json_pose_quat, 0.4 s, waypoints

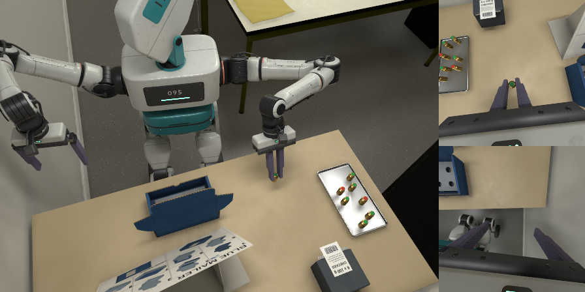R 353 -366 205, 0 0 -100, 0 -100 0, 128. L 441 304 107, 41 9 -91, 20 -98 0, 20. Base. Camera 913 22 1057, -54 10 -84, 15 99 2
{"right": {"position": [0.353, -0.366, 0.205], "rotation": [0.001, 1.000, -0.001, 0.000], "gripper": 0.128}, "left": {"position": [0.441, 0.304, 0.107], "rotation": [0.024, -0.971, -0.097, -0.215], "gripper": 0.020}, "base": [0.000, 0.000, 0.000]}

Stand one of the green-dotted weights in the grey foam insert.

{"right": {"rotation": [0.000, 1.000, -0.001, 0.000]}, "left": {"position": [0.461, 0.156, 0.115], "rotation": [-0.005, -0.977, 0.015, -0.215], "gripper": 0.012}}
